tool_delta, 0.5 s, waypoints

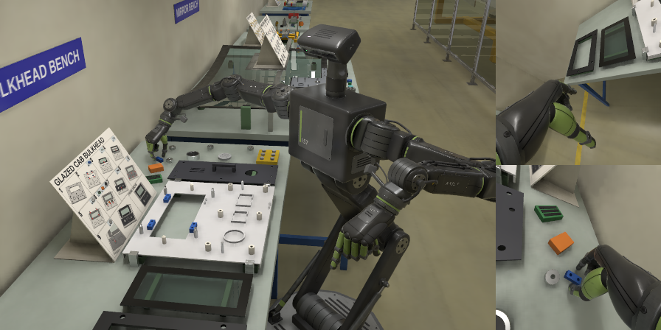R -398 822 1815, 0 100 0, -71 0 -70, 19, tips 15 23 125, 15 71 125, 6 44 74, -10 40 66, -21 39 59. L 236 649 853, 0 100 -1, 91 1 40, 71, tips 15 13 123, 16 -104 124, 6 -43 74, -10 -40 66, -21 -39 60. Base. Camera 846, -1 43 90, 100 1 0

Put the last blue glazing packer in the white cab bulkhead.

R500500507500500500495t500505500i500496500m500500500r500500500l500500500 L500500500500500500501t500500500i500499500m500500500r500500499l500500500 B500500500
